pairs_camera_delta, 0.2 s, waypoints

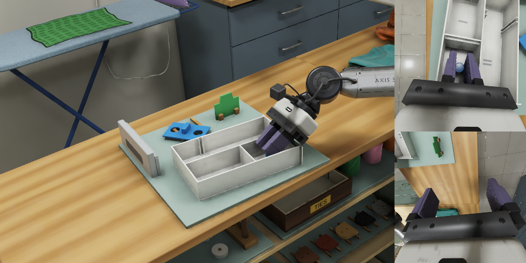R 35 -354 1215, 7 92 38, -53 -29 80, 94. L 151 32 1025, -66 74 8, -40 -45 80, 17. Base. Camera 640, -11 -84 -53

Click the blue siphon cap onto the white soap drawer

R: position x=+0 y=+0 z=+1 | L: position x=+0 y=+1 z=+0 rotation rx=+0.0 ry=+0.0 rz=-0.1 grip=+14 | base forward=+0 left=+0 turn_left=+0.0
